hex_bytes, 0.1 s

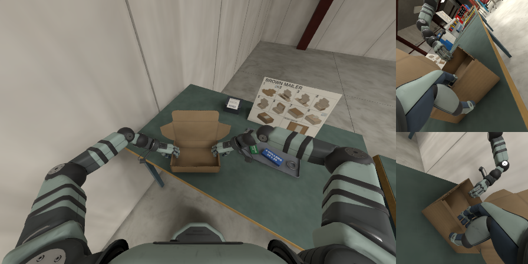R 116 622 357, -9 99 13, -100 -9 1, 30, tips 12 18 104, 18 61 105, 3 60 105, -11 61 102. L -140 652 364, 23 97 4, -97 23 -1, 30, tips 13 -18 104, 18 -61 105, 3 -61 105, -11 -61 102. Base. Head 0 50. Camera 1557, 0 77 64, 100 0 0

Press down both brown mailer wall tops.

7FA7DA7AA7DA8477FEA008008008008008008008008008008008008007FC7E37477D580F8079F5800800800800800800800800800800800800800800800800800
